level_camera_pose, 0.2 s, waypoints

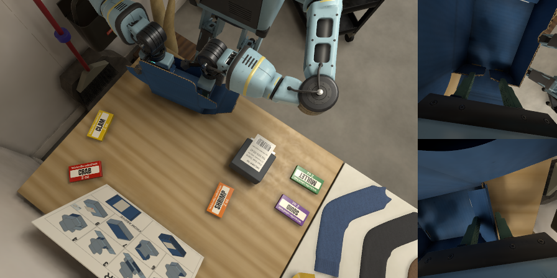R -143 911 528, 0 100 0, -92 0 40, 34. L 40 880 448, -1 100 -1, 40 1 92, 54. Base. Camera 1766, 4 96 28, 100 -4 0
R464728382500600500408500540034 L510720362499600499540501592054 B500500500

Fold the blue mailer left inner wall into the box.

R464730382500600500408500540034 L510722362499600500540501592056
